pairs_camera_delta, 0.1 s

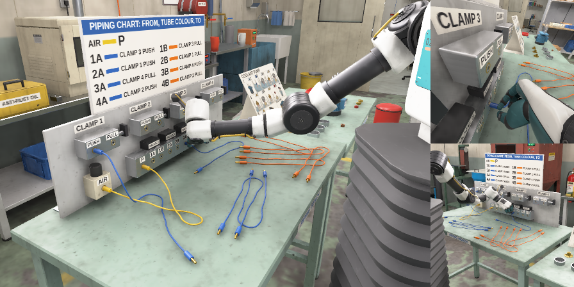R -89 -3 1218, -42 69 59, 57 -31 76, 0, tips 10 35 123, 18 48 121, 6 43 73, -10 41 63, -22 40 56. Base. Camera 528, 1 -92 -38

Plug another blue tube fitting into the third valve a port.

position x=+8 y=+4 z=+1 rotation rx=+0.0 ry=+0.9 rz=+0.3 grip=+18 thumb thumb_x=+6 thumb_y=-9 thumb_z=+1 index index_x=-4 index_y=+24 index_z=+5 middle middle_x=+0 middle_y=+1 middle_z=+2 ring ring_x=+0 ring_y=+0 ring_z=+2 little little_x=+0 little_y=+0 little_z=+2
